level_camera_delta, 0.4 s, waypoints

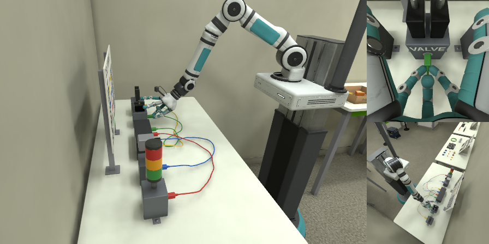R -131 548 1128, -68 72 -17, 42 57 71, 88, tips 0 -125 122, 111 -36 130, 9 4 146, 12 -17 93, -7 -7 146. Base. Camera 597, 2 46 89, 100 -5 0

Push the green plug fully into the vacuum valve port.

R498498499500500501498t500500500i500500500m487502499r500500500l503513497 B500500500
